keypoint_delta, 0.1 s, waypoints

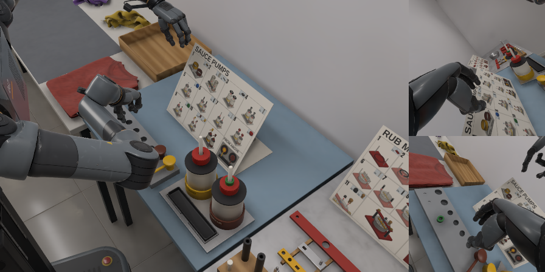R -259 925 951, 0 100 0, 44 0 90, 40, tips 17 19 123, 26 75 125, 6 75 124, -13 40 66. L -92 767 1135, 28 93 -24, -71 37 60, 40, tips 16 -18 124, 26 -75 125, 6 -75 125, -13 -40 67. Base. Camera 1967, 0 74 68, 100 0 0

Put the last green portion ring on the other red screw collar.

R465522535504501502495501497t500500500i500500500m500500500r500500500 L501500500502499496495502501t500500500i500500500m500500500r500500500 B500500500
